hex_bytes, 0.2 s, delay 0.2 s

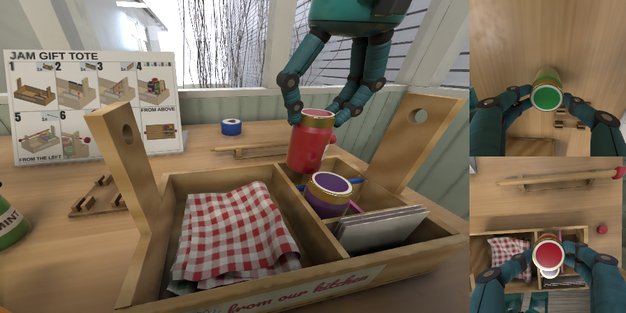R 113 57 220, -3 98 19, 99 0 17, 43, tips 0 -30 145, 12 30 147, -12 30 147. L -347 139 145, 10 99 1, -17 0 99, 43, tips 0 30 145, 12 -31 147, -12 -29 146. Base. Head -10 30. Camera 228, 0 50 87, 100 0 0

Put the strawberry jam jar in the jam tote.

805804836800800800C74800800800800800800800800800800800800800800800C75800800800800800800800800800800800800800800
